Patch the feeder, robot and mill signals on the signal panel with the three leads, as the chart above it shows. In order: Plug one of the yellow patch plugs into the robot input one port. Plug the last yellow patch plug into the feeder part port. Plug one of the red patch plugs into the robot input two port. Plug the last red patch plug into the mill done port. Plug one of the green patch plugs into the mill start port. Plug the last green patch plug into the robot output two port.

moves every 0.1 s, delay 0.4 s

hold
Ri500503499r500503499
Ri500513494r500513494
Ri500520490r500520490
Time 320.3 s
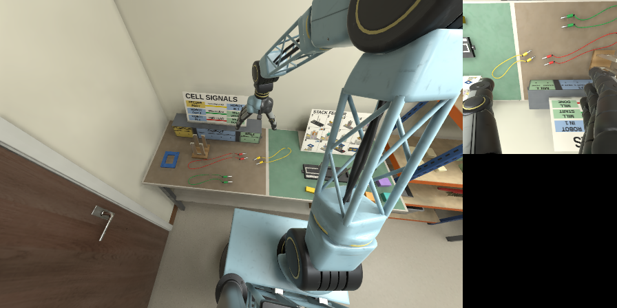C556 R529654403500600500401500517152t500408676i530590678m500590678r470590678e552511317

Ri500527483r500527483
Ri500521485r500521485
Ri500513490r500513490
Ri500507494r500507494
hold
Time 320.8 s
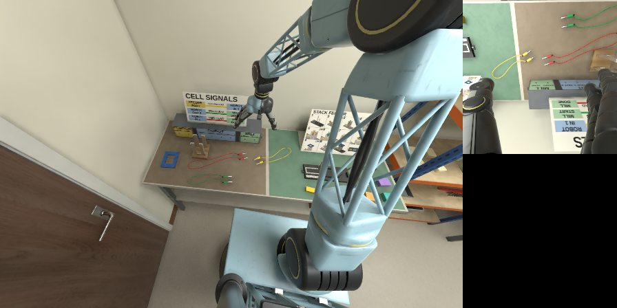C556 R529654403500600500401500517152t500408676i530606671m500590678r470606671e552511317

Ri500501499r500501499
R494505497501500500500t500504500m500497500
R485513493503500500500t500507500m500493500
R474523488505499499500t500510500m500490500
R466529484506499499500t500504500m500499500
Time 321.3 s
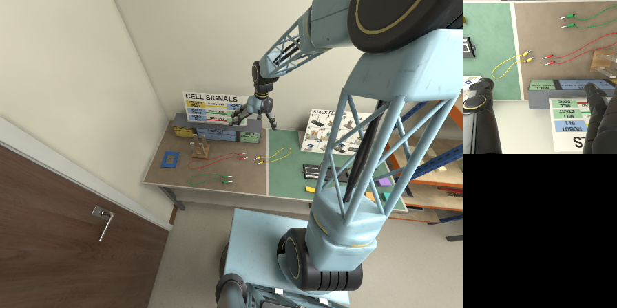C556 R529654403500600500401500517152t500407676i530624657m500590678r470624657e552511317

R461533484507499499500t500509502i500496503m500486503r500496503
R460533486508499500500t500498499i500499500m500499499r500499500
R459532489508499500500t500501499i500501499m500499499r500501499
R457531492508499499500t500501500m500500499e469511512
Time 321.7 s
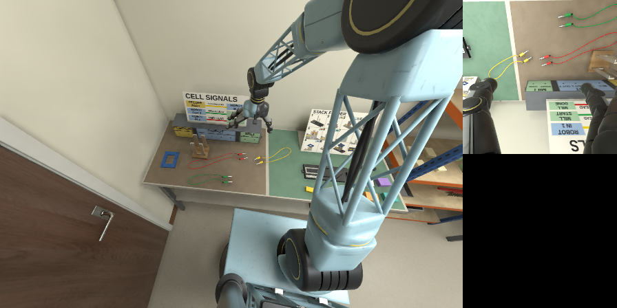C556 R524659400500600504401500517144t500415676i530625657m500582679r470625657e549512317

R454530496509499499500t500515503i500497503m500477503r500497503e468514514
R454529499509499500500t500500499i500501500m500501499r500501500e463516512
R454528501510499500500t500499498i500501499m500507498r500501499e456518509
R454527504510499499500t500495498e451520505
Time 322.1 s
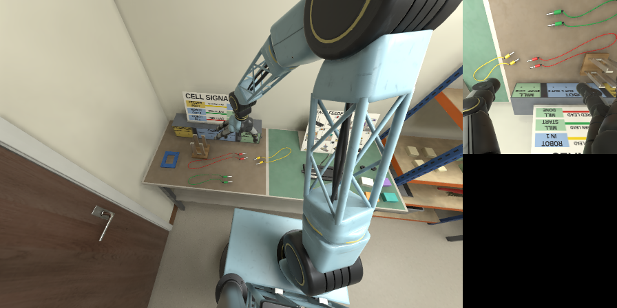C556 R507673395501599513401499516137t500417676i530623658m500578679r470623658e537514320

R454527506509499499500e447522502
R456527508509499500500m500501500e444524499
R457528507510499500500e443527497
R460531507510499499500e445530498
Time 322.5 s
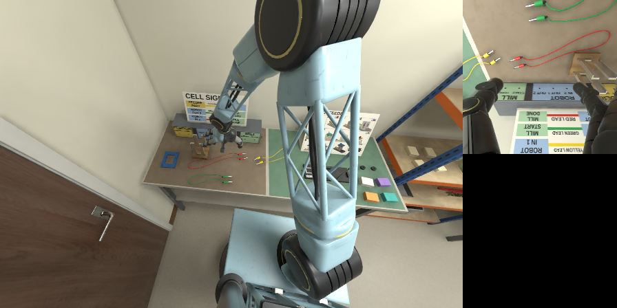C556 R489686394502597525401499514129t500422677i530624657m500574679r470624657e522521326

R462535508509499499500e447535499
R463538510508499500500e445540497
R465541511508499500500e446543495
R467541510508500500500e452545497
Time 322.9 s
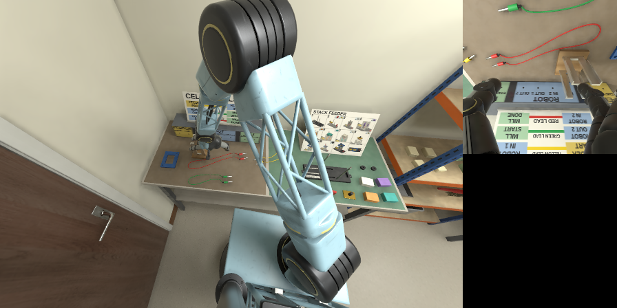C556 R470697397503593537401498513135t500420676i530625657m500578678r470625657e501531327

R470541510507500500500e461545501
R473539511507499500500
R477535511506499500500
R482527508505499500500
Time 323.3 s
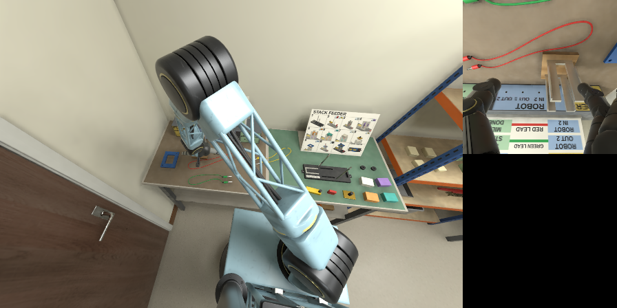C556 R455714400503589546401497512135t500420676i530625657m500578678r470625657e481547328

R488516505
R494506503
hold
hold
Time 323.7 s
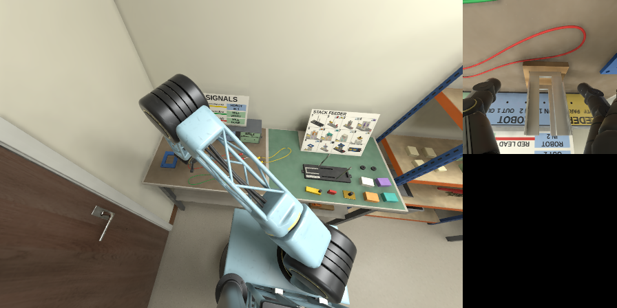C556 R444730404504585553401497512135t500420676i530625657m500578678r470625657e467565329

hold
R501500500
hold
R501504504
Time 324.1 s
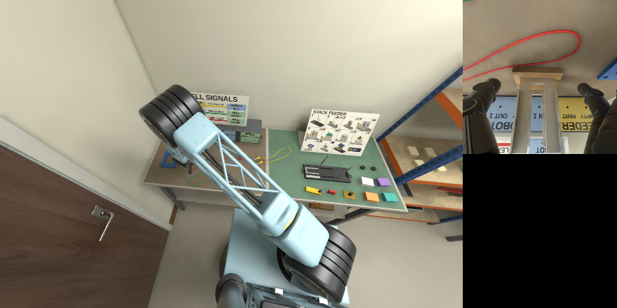C556 R440734405504584555401497511135t500420676i530625657m500578678r470625657e464570329

R502510508
R503515511
R503516512501500501500
R504515511
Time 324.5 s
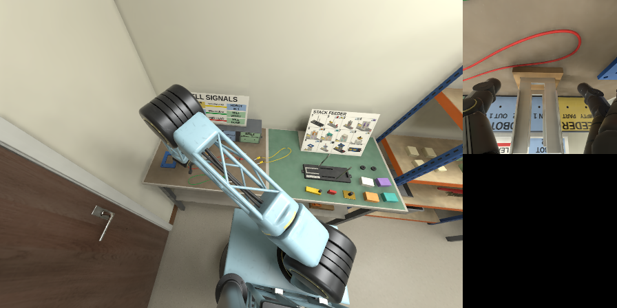C556 R440734405503583555401497511135t500420676i530625657m500578678r470625657e464570330

R504513510
R502510510
R502508508
R501503506
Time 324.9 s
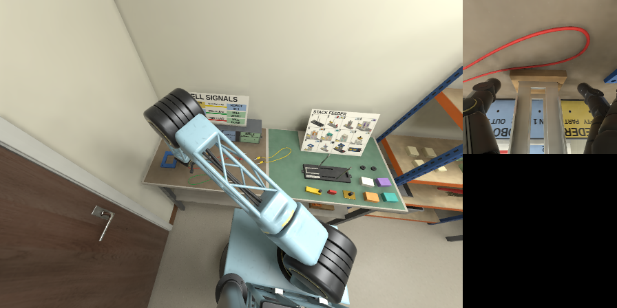C556 R441740409503583555401497511135t500420676i530625657m500578678r470625657e464576333

hold
hold
R500501501t500503500
Rt500506500m500496500
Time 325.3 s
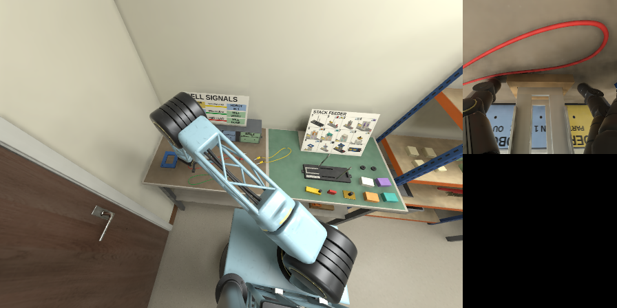C556 R442744413503583556401496511135t500419676i530625657m500578678r470625657e464580336

Rt500509500m500492500
Rt500512501m500490500
Rt500511501m500489500
Rt500509501m500489500
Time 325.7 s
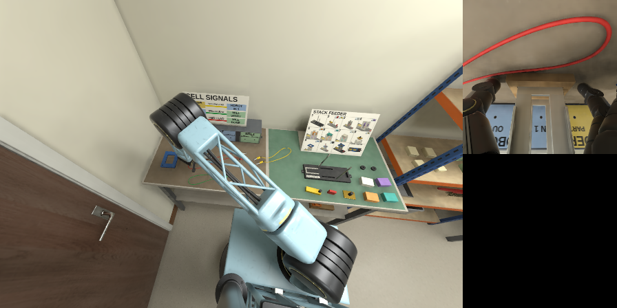C556 R442744414504583556401497511135t500419675i530625657m500578678r470625657e464581336

Rt500509501m500495500
Rt500509500m500502500
Rt500510500
Rt500500501m500497500
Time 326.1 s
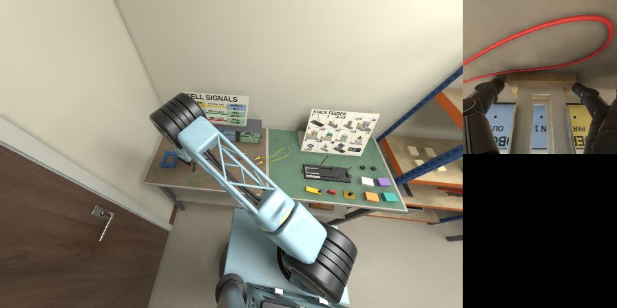C556 R443744414504583556401497511116t500427675i530625657m500566678r470625657e464581336

Rt500501501i500497503m500490500r500497503
Rt500504501i500494505m500485500r500494505
Rt500508501i500493506m500484500r500493506
R501502496t500509501i500492506r500492506
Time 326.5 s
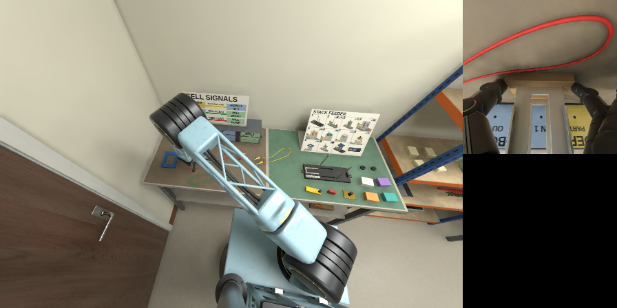C556 R443744414504583556401497511110t500433675i530625657m500566678r470625657e464581336

R500502491t500513501i500492506m500483500r500492506
R498502484t500512501i500492506r500492506
R496503478i500492505r500492505
R495503470i500492505r500492505e494496490
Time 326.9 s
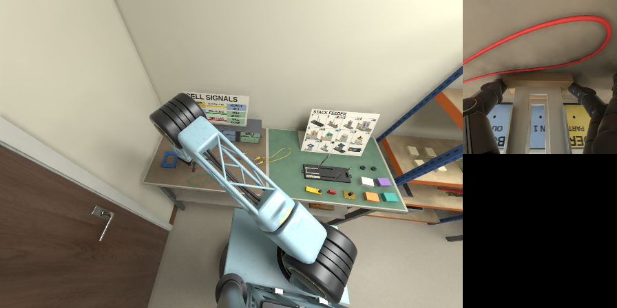C556 R442744414503583556401497511105t500432676i530619662m500560678r470619662e464581336

R495504463i500492505r500492505
R495504460i500492505r500492505
R496504461i500492505r500492504
R496504466
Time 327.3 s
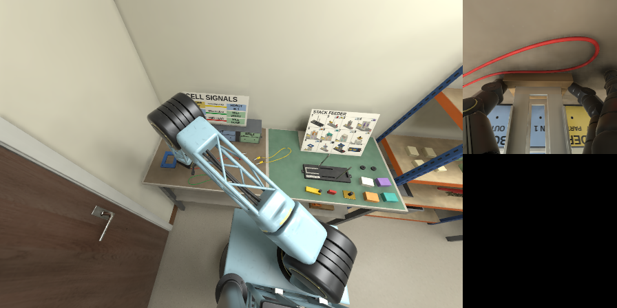C556 R442744408504583556401497511105t500432676i530608669m500560678r470608669e463580335

R496504471r500496502
R498504478r500497501
R499504483499499499500t500510501i500497501m500486500
R500504488t500504500i500499500m500494500r500500499
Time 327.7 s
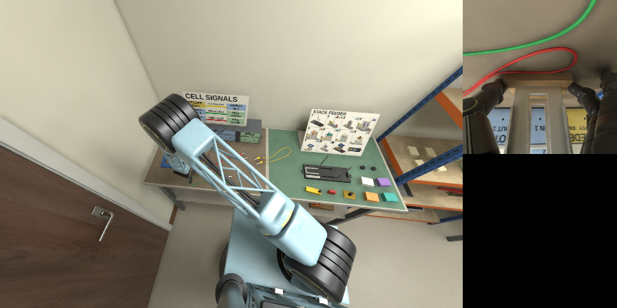C556 R440744393503583556401496511104t500432676i530604672m500560678r470599675e461577330

Rt500501500i500501500m500501500r500502499
R500504495t500499500i500499501
Ri500499501
Rt500498500m500501500
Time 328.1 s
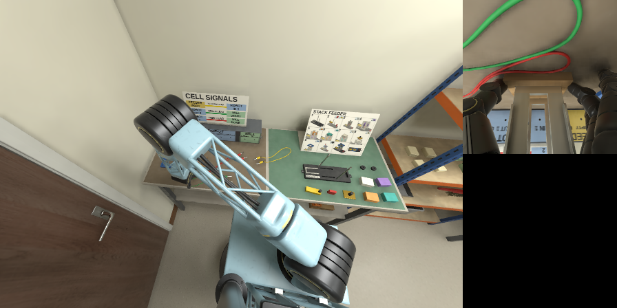C556 R439744387503583556401496511105t500432676i530603673m500560678r470595676e460575327

Rt500497500m500502500
Rt500494500i500504498m500508500r500507497
Rt500490500i500507496m500510500r500517491
Rt500486500i500517487m500511500r500519488
Rt500485499i500516487m500509500r500515490
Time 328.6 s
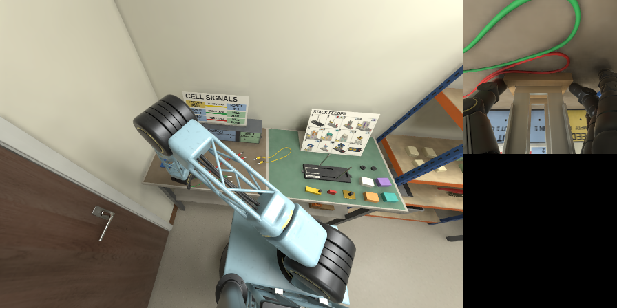C556 R439744386503583556401496511108t500431676i530603673m500562678r470597675e459575327

Rt500487499i500510492r500511491
Rt500491499i500506495r500508494
Ri500505496
Rt500498499i500505496
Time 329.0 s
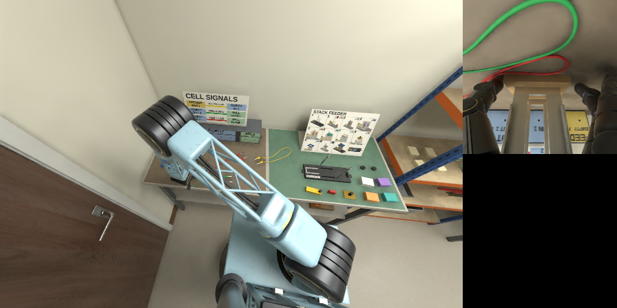C556 R439744385504583556401497510129t500422676i530613666m500574678r470614665e459575326

Rt500500499r500501499
Rt500502500i500505496r500501499
R500500500
R500492494499500502500t500507501m500496500e502491496
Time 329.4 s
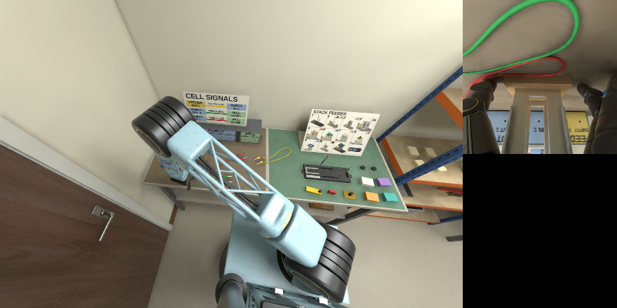C556 R439745385504583556401497511142t500412676i530619662m500577678r470623658e459575326

R501483486498500502500t500511501m500493500e505480492
R501478483494500502500t500513501m500490500
R501480486488500502500t500511500m500490500
R501483490484500502500t500508500m500489500e523473508
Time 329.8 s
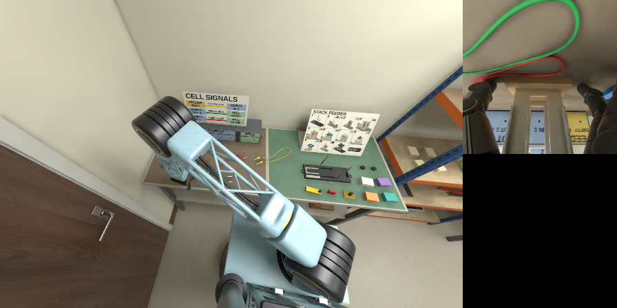C556 R439745385504583555401497511141t500413675i530624658m500577678r470624657e459575326

R500486491484500502500t500507500m500489500e530478520
R499488492486500502500t500507500m500489500e537484531
R499490493486499502500t500508500m500489500e543489538
R500491494486499502500t500509500m500490500e547494541
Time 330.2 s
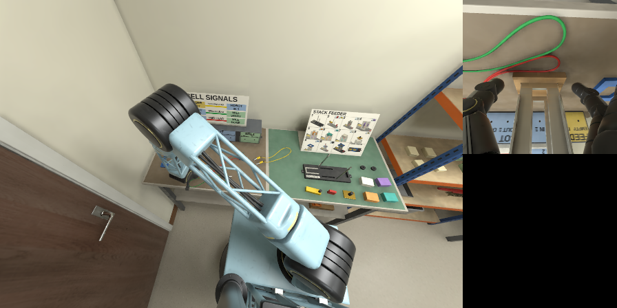C556 R439737378501589546401496511115t500427676i530625657m500566678r470624657e463566324

R500490493486499502500t500510500m500495500e549498542
R501490493486497501500t500510500m500496500e551502542
R502490494486492501500t500509500e551505541
R504491494486489501500t500509500e550509538
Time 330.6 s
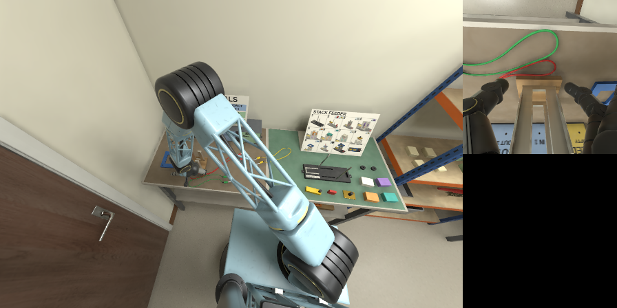C556 R439732374499596528401496511094t500435676i530625657m500552678r470624657e476559334

R512492497488485501500t500499500i500499500m500496500e546507531
R529498504493477500500t500502500i500497503m500492499r500496503e543505525
R545502512498471500500t500502500i500501500m500500499r500501500e545502522
R553504515500469500500t500505500m500503500e548501520
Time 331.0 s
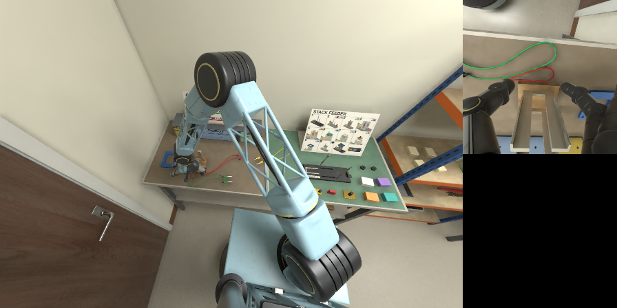C556 R440728371497599510400496504079t500445676i530625657m500547678r470624657e495558349

R554503515500470500500t500502499m500501500r500502499e548501517
R552503513501471500500m500502501r500501499e547501514
R552504512501471500500t500501500m500501500e547501512
R553504512501471500500e549502511
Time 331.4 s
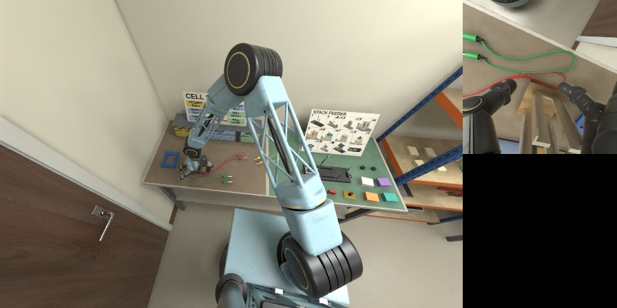C556 R453727374496600501405497470072t500448676i530624657m500543678r470623658e512560359

R553504513501472500500
R553504514501472500500t500501500
R552504514501471500500
R552503515501471500500
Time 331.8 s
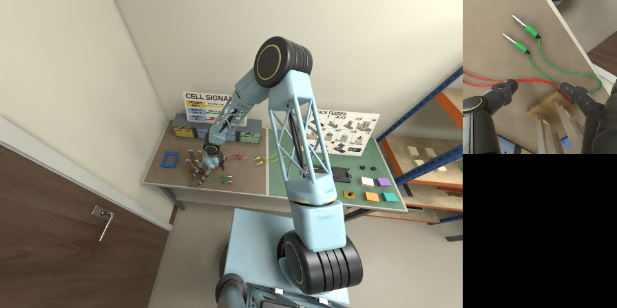C556 R475729380495600501426497433073t500450676i530624658m500546678r470624657e532559366

R552503517501472500500
R551504520501472501500
R549506524501473501500
R548506528501474501500e560522497
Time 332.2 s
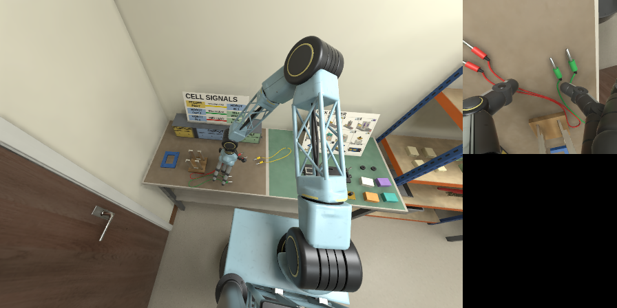C556 R496730385495600500460498408072t500451676i530624658m500546678r470625657e553561369

R546506530501475501500
R545506533501477501500
R541507535501478501500e550531494
R537509534500479501500e545534494
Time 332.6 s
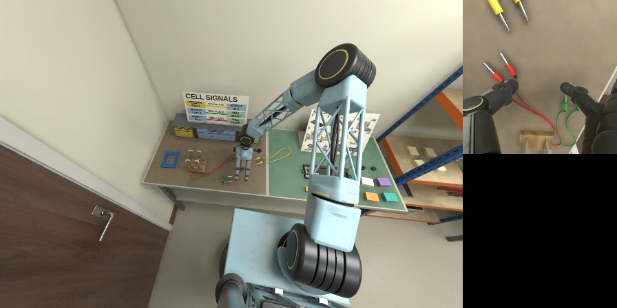C556 R517732395494600499499499400072t500451676i530624658m500546678r470625657e577566369

R533509530500482500500e534530495
R524506522501487500500
R514503513501492500500
R506501505501496500500
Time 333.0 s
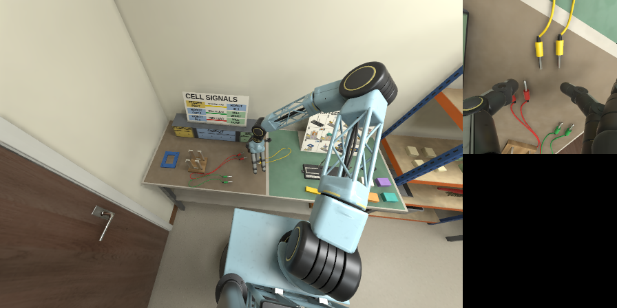C556 R535735408493600497533500405072t500451676i530624658m500546678r470625657e601577367

R502500502
hold
hold
R498506501
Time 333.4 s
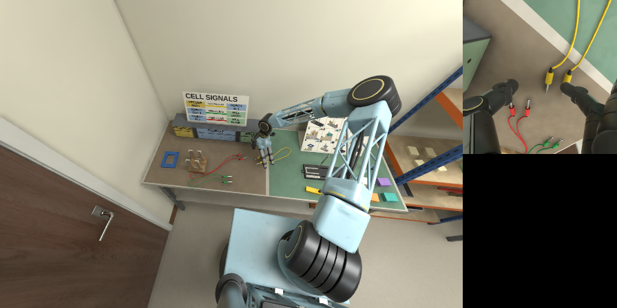C556 R544737416493600496549500413072t500451676i530624658m500546678r470625657e611587365

R496512502500499499500
R496517502
R498516500500499499500
R502512495
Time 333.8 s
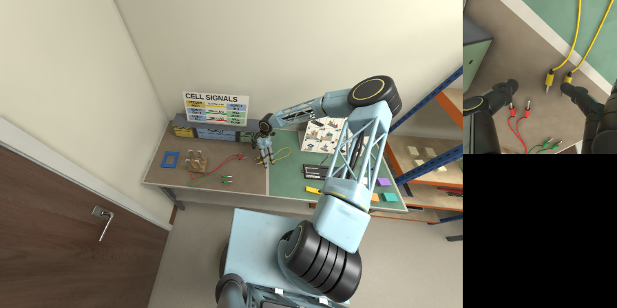C556 R544737417493600497549500413072t500451676i530624658m500546678r470625657e611587365

R505506491
R506502488
R506501486
R505501487m500502501
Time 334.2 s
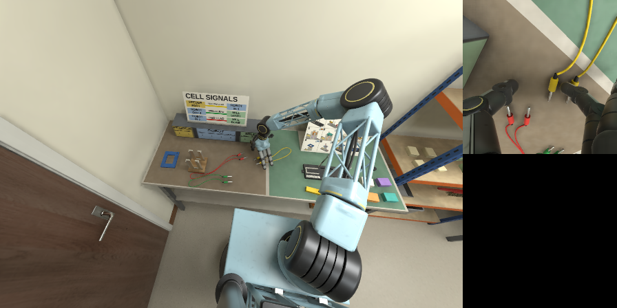C556 R543744417494600496550500413072t500451676i530624658m500546678r470625657e609591368

R505501489t500502497m500500497
R503501494t500506492m500497492
R502501499t500509487m500493487
R501502501499500500500t500510485m500491486
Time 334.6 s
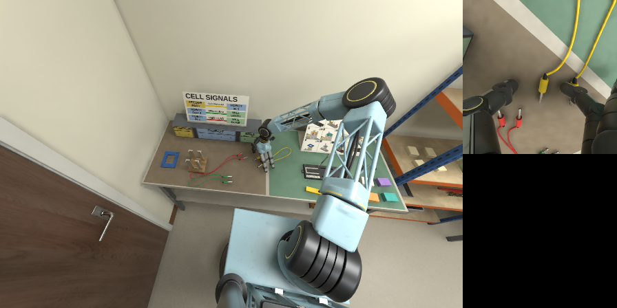C556 R545744412494600497550500413070t500451676i530624658m500545677r470625657e610590367

R502504502498500499500t500510489m500491491
R502507503t500507494m500491496
R502509504499500499500t500504498m500490499
R501509502499500499500t500503500m500494500
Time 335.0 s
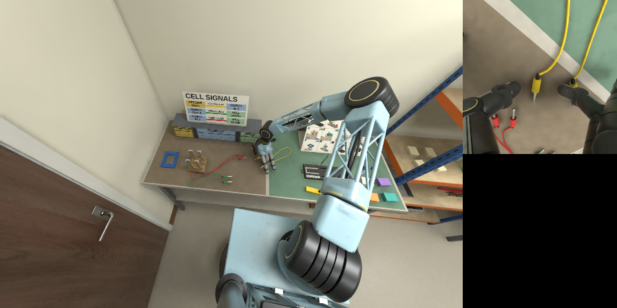C556 R547745410494600496550500413056t500459666i530624658m500538667r470625657e611589366

R501507502t500503501m500494500
R500505501t500505502
R500504501t500506501m500495500e503506500
Rm500495500e503506500
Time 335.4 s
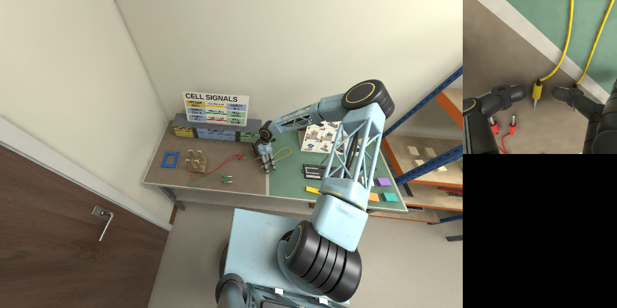C556 R547748411496600494550497413035t500468656i530624658m500526660r470625657e610592367

R501504499m500495500
R501504498499499500500t500503501m500495500
R501504498t500503501m500495500
Rt500504501m500495500
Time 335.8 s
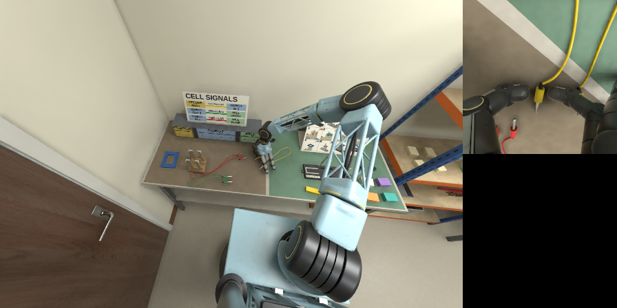C556 R547749413496600494550497413025t500473657i530624658m500521660r470625657e610594368

Rt500504501m500495500
R501504498499501500500t500504501m500495500
R500504498499502500500t500504501m500495500
R500503498t500502499m500495497r500499501
